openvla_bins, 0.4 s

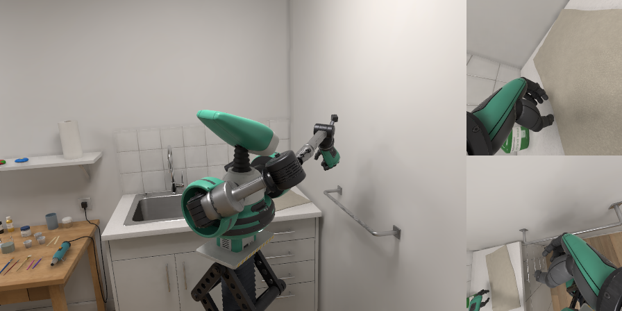R 377 25 1397, -27 35 90, 82 57 3, 21, tips 15 22 124, 15 72 125, 6 44 74, -10 40 66, -22 39 60. L 76 221 2059, -7 84 55, -92 16 -36, 34, tips 15 -22 125, 21 -71 125, 4 -71 126, -13 -72 122, -28 -74 109. Camera 1689, -5 -97 -24

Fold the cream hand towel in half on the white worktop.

128 128 128 128 128 128 55 128 128 128 128 128 128 128 128 128 128 128 128 128 128 128 199 118 130 121 130 127 89 128 128 128 128 128 128 128 128 128 128 128 128 128 128 128
